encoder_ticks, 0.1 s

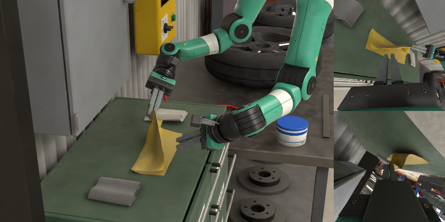R joints -14 23 60 -117 58 -109, 432 100 1017, 28 85 -45, -91 8 -42, 2. L joints 49 12 82 -122 96 -29, 361 302 1021, 59 -61 -53, -4 -68 74, 7. Torso joints 462. Base. Camera 463 1582 1693, -5 -91 -41, -100 6 -2
1884,2306,2729,714,2703,804,2,2606,2186,2977,661,3144,1714,7,462,0,0,2048

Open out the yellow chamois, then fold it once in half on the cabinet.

1884,2306,2729,715,2703,803,2,2579,2107,3065,682,3125,1539,9,462,0,0,2048
